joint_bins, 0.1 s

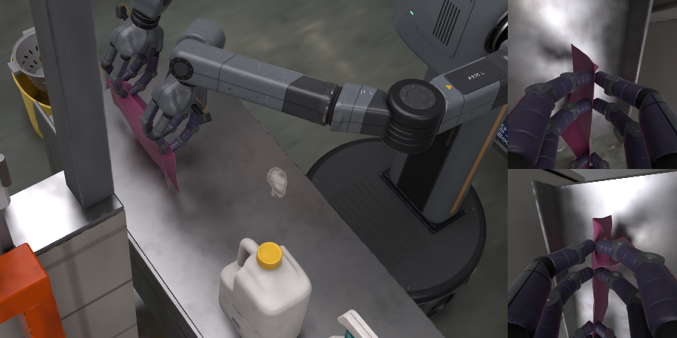R joints 103 61 -105 87 -93 69 28, 721 -320 996, 34 -1 -94, -94 2 -34, 0, tips 22 -4 177, 22 14 177, -22 12 177, -22 -7 177. L joints 95 4 -94 59 -100 78 56, 726 -142 996, 34 0 -94, 94 -2 34, 0, tips 21 10 176, 22 -8 176, -22 -10 176, -22 8 177. Torso joints 632. Camera 1271 787 2453, -37 -43 -82, -82 58 7

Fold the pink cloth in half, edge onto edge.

128 128 128 128 128 128 128 0 128 128 128 128 128 128 128 128 128 128 128 128 128 128 128 128 128 128 128 0 128 128 128 128 128 128 128 128 128 128 128 128 128
